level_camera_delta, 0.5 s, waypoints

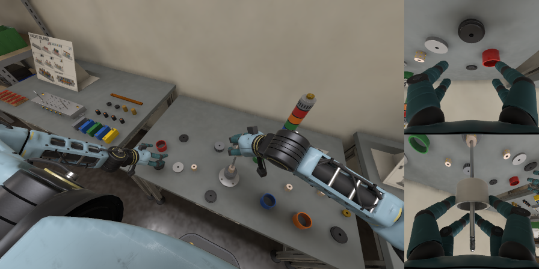R 128 429 314, -20 74 64, -95 0 -30, 49, tips 18 -32 131, 19 34 131, -19 5 130, -19 -5 130. L -215 614 378, 37 74 55, -83 0 56, 80, tips 18 49 131, 19 -48 131, -19 -48 131, -19 48 131. Base. Camera 710, 0 78 63, 100 0 0

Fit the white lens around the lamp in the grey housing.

R501613500500500500486t500513498i500479496m500483492r500517492 L500500500500500500501i500500500m500500500r500500500 B500500500
